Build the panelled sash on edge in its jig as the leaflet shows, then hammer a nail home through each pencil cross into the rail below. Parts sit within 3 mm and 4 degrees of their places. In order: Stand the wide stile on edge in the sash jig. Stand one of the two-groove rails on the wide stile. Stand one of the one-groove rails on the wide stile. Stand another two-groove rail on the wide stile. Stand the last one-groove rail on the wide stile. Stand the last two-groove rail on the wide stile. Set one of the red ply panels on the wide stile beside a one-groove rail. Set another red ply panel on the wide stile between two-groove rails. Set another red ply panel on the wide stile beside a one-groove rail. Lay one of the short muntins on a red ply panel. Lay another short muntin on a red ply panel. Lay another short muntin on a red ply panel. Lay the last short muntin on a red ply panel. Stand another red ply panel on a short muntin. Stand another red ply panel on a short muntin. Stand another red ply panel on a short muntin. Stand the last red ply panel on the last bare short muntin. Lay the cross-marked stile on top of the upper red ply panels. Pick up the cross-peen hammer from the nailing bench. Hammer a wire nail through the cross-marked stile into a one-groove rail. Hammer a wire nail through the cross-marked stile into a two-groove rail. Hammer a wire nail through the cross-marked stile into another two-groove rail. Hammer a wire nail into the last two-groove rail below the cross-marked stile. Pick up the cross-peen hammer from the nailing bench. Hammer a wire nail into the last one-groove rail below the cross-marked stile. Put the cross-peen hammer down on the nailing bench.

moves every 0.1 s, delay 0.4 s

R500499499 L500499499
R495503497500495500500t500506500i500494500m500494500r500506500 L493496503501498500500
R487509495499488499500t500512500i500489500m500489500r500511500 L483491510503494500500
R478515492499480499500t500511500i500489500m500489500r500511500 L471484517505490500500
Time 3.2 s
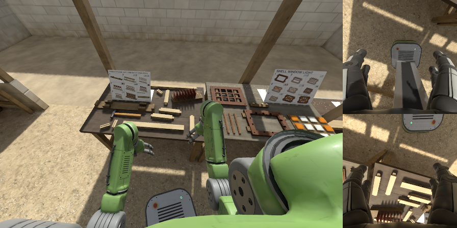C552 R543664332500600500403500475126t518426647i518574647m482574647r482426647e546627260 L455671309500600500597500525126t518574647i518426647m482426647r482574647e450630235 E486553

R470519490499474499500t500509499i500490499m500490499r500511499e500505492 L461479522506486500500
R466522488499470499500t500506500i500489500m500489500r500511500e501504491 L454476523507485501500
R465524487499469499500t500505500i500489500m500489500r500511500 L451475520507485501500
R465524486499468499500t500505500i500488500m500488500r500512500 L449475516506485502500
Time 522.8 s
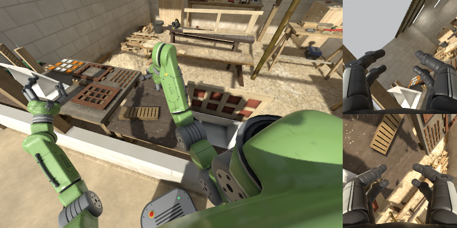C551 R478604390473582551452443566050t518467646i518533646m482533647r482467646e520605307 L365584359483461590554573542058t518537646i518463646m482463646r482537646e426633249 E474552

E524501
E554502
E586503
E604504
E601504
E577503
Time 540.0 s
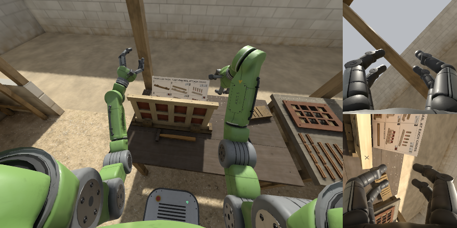C553 R564604378504582557494443582050t518467646i518533646m482533647r482467646e556604286 L451583411533461586568573507058t518537646i518463646m482463646r482537646e445633285 E506553

hold
hold
R493507488498493497500i500499500m500499500r500501500
R483514476496486493500t500504500i500494499m500493499r500506499
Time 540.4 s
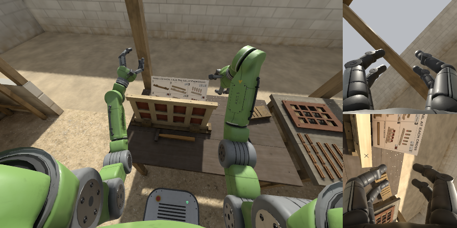C553 R564604378504582557494443582050t518467646i518533646m482533647r482467646e557604286 L452583411533461586568573507058t518537646i518463646m482463646r482537646e446633285 E506553

R474521465495479489500t500501500i500499500m500499500r500501500
R469525459494475487500t500504499i500494499m500494499r500506499
R467528457493472487500t500499501i500502501m500502501r500498501
R466529459492471487500
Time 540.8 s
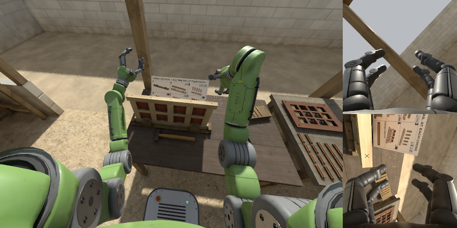C553 R562606375503583556487445582050t518467646i518533646m482533647r482468646e555606282 L452583411533461586568573507058t518537646i518463646m482463646r482537646e445633285 E506553

R467530462492471488500t500498501e492510470
R467530464493470488500m500502500r500498500e493510472
R468530467493470488500e495513478 Le500499501
R468529469493470489500e495510480
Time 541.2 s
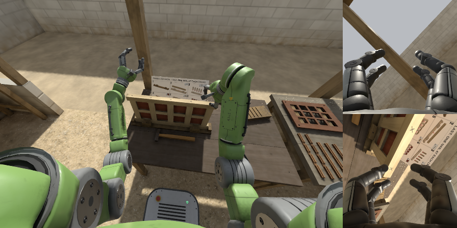C553 R550616360499587550450456575044t518469646i518530646m482530647r482471646e551612268 L452583411533461586568573507058t518537646i518463646m482463646r482537646e446633286 E506553

R468529473494470490500e497507482
R469529476494469490500e497505486
R470529481494469490500e497504491
R471529485494469491500
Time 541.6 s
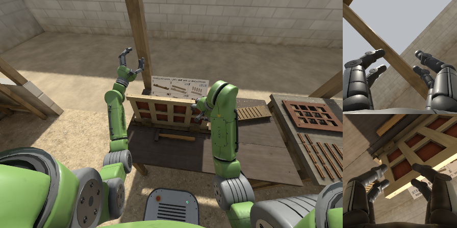C553 R536628345496591541417474550048t518468647i518532647m482532647r482468647e548617257 L452583411533461586568573507058t518537646i518463646m482463646r482537646e446632286 E506553

R473529489495470492500
R474528493495470492500
R475528498495469493500
R475528501495469493500
